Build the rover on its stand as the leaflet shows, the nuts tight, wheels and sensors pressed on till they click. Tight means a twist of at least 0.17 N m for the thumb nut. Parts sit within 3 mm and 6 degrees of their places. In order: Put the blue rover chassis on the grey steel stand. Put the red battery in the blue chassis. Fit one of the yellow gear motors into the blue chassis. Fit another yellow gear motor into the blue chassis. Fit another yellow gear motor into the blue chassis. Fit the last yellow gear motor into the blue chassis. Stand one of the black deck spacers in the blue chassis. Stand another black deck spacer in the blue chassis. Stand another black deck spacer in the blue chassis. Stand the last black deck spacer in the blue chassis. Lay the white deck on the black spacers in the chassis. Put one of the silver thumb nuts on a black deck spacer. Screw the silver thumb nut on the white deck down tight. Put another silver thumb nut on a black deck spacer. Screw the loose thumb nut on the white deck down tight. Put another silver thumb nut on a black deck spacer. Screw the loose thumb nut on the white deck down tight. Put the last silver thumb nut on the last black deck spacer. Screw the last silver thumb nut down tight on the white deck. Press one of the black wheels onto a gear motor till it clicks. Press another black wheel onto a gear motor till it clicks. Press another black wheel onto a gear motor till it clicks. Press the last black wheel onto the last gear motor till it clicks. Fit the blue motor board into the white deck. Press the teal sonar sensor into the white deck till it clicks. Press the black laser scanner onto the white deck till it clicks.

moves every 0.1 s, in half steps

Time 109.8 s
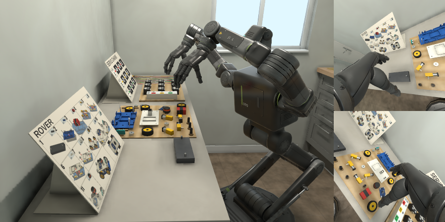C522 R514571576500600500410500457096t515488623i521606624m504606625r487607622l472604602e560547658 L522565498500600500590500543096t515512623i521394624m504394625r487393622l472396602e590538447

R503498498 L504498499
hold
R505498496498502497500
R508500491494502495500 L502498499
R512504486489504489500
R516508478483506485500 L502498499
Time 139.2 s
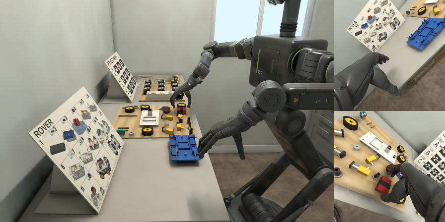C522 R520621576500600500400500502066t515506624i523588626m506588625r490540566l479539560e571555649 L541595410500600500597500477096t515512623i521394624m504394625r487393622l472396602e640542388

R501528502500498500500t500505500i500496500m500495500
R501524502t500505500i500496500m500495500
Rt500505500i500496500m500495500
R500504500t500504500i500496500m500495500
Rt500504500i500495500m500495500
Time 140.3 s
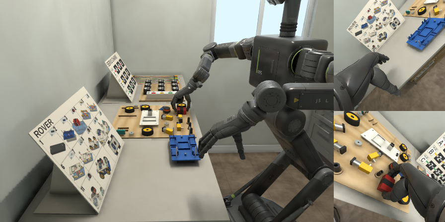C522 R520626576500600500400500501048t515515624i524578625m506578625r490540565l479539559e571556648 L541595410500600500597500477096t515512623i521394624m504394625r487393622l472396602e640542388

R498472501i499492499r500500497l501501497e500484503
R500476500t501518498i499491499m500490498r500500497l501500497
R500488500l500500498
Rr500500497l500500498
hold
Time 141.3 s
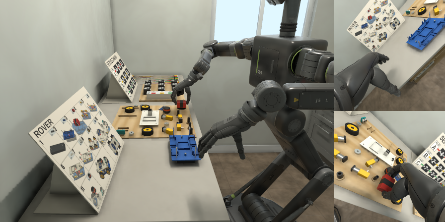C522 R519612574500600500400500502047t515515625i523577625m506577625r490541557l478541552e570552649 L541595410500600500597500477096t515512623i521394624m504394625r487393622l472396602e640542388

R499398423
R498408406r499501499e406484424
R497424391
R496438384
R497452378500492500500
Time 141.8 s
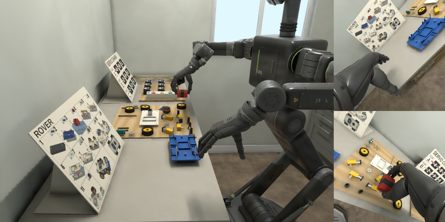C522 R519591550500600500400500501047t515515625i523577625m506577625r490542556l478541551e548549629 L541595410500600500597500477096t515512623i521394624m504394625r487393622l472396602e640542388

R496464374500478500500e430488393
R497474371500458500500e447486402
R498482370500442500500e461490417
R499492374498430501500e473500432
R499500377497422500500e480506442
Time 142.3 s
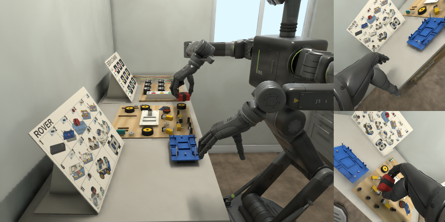C522 R518585518500600501406501465047t515515625i523577625m506577625r490542556l478541551e535547606 L541595409500600500597500477096t515512623i521394624m504394625r487393622l472396602e640542388

R498512383497420500500e484512444
R497520388496420501500
R498532393497420502500
R496542397497420502500
R497560404497420500500
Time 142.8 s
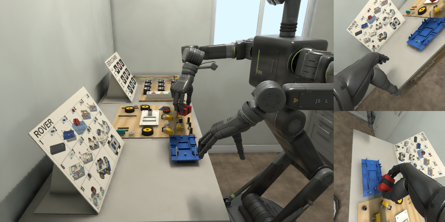C522 R517592489500600501450501413047t515515625i523577625m506577625r490542556l478541551e531551589 L541595409500600500597500477096t515512623i521394624m504394625r487393622l472396602e640542388

R498580413497422500500
R499594433497430500500
R500596457496442501500
R498576481497460502500
R499540496497480502500
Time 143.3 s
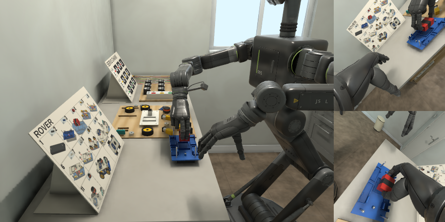C522 R517613474501600500502500400047t515515625i523577625m506577625r490542556l478541551e533564573 L541596409500600500597500477096t515512623i521394624m504394625r487393622l472396602e640542388

hold
hold
hold
hold
hold
R501498504
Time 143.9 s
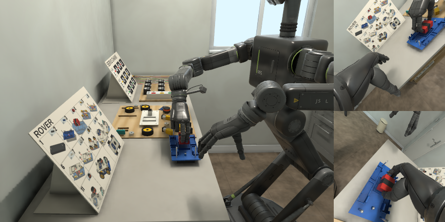C522 R516614474500600500505500400047t515515625i523577625m506577625r490542556l478541551e534565573 L541595409500600500597500477096t515512623i521394624m504394625r487393622l472396602e640542388

R502496506
R504496505
hold
hold
hold
R500510500502498499500
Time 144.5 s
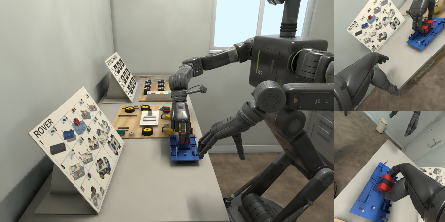C522 R517614474500600500505500400047t515515625i523577625m506577625r490542556l478541551e534565573 L541595409500600500597500477096t515512623i521394624m504394625r487393622l472396602e640542388

R502522499504498499500
R502520499
R501508502
R500508503e500498497
R502514503
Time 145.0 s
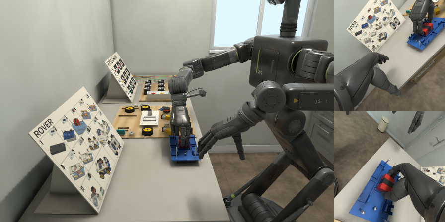C522 R517619474500600502506502400047t515515625i523577625m506577625r490542556l478541551e534566571 L541595409500600500597500477096t515512623i521394624m504394625r487393622l472396602e640542388

R501512502
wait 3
Rt500509499i500496500m500495499
R502498503t500501500i500500501m500499500
Rt500499500i500501500m500501500
Rt500499500i500502500m500502500
Rt500498500i500502499m500502500
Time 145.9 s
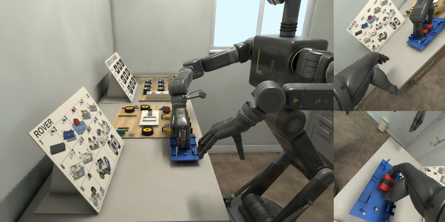C522 R517620474500600502506502400052t515513625i524580625m506579625r490542556l478541551e534567571 L541596409500600500597500477096t515512623i521394624m504394625r487393622l472396602e640541388

Rt500498500i500503500m500503500
R501496502t500494500i500505500m500506500r500500503l500500502
Rt500496500i500505500r500499503l500499503
Rr500498507l501498506
Rr500500504
Rr500500503l500500503
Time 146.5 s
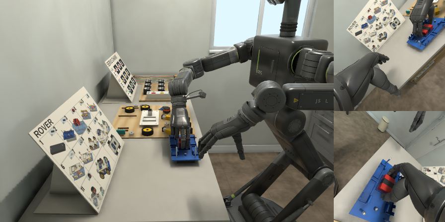C522 R517620474500600502506502400062t515508625i524585625m506585625r490541562l479539556e534567571 L541595409500600500597500477096t515512623i521394624m504394625r487393622l472396602e640541388

Rr500500502l500500502
Rr500500502
Rr500500502
Rr500500502l501500501
hold
Rr500499501
R501484502t500494500i500506500m500506500
R502460503t500489500i500512500m500512500
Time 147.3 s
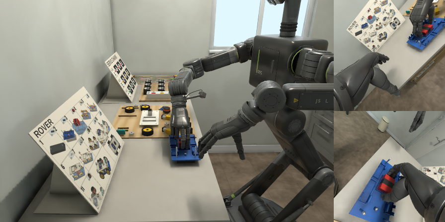C522 R517620474500600502506502400065t515507625i524587625m506587625r490540566l479539559e534566571 L541595409500600500597500477096t515512623i521394624m504394625r487393622l472396602e640541388

R501446524t500485500i500513501m500516500
R498452562i500507501
R494468600499502498500t500494499i500505499
R493478622e502488614 L501496504500500500500
R495490630499502498500
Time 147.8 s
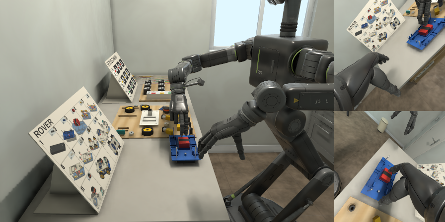C522 R516610490500600501505501400095t515492624i524601625m507602625r490540566l479539559e533562588 L541595410500600500597500477096t515512623i521394624m504394625r487393622l472396602e640542388

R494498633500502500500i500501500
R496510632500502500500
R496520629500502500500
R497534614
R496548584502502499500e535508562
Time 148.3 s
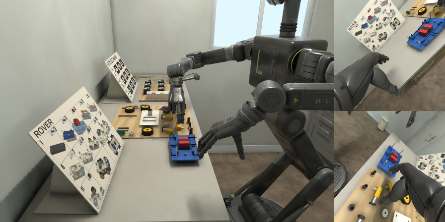C522 R515613521500600500503500400096t515491624i524602625m507602625r490540566l479539559e542564616 L541595410500600500597500477096t515512623i521394624m504394625r487393622l472396602e640542388

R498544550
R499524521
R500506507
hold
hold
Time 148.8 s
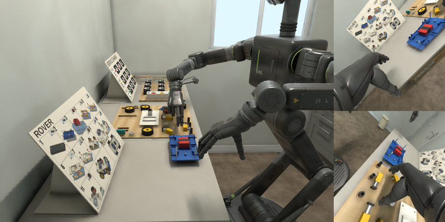C522 R514619527500600501502501400096t515491624i524602625m507602625r490540566l479539559e545565620 L541595409500600500597500477096t515512623i521394624m504394625r487393622l472396602e640542388

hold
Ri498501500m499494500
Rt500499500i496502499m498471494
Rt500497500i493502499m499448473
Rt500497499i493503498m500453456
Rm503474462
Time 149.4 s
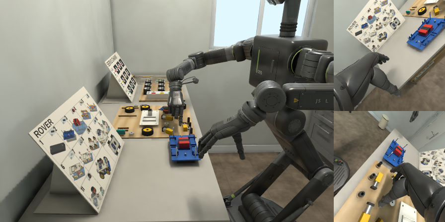C522 R514619527500600501502501400072t515488623i516603625m506547590r490540566l479539559e545565620 L541595409500600500597500477096t515512623i521394624m504394625r487393622l472396602e640542388

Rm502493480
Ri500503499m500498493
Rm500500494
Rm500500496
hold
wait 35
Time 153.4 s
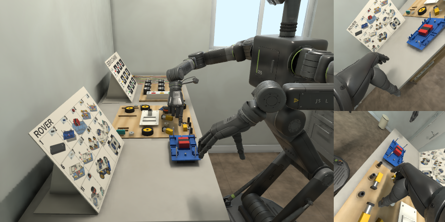C522 R514619527500600501502501400071t515488623i515604624m506544575r490540566l479539559e545565620 L541595409500600500597500477096t515512623i521394624m504394625r487393622l472396602e640542388

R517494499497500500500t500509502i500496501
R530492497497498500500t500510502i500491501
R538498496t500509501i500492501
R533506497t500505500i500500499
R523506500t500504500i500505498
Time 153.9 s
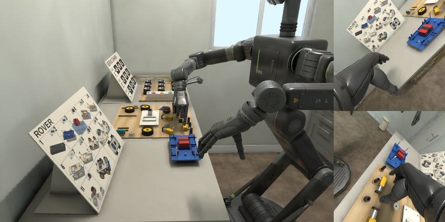C522 R521619526500600500503500400054t515499625i515591628m506544575r490540566l479539559e546565622 L541595409500600500597500477096t515512623i521394624m504394625r487393622l472396602e640542388

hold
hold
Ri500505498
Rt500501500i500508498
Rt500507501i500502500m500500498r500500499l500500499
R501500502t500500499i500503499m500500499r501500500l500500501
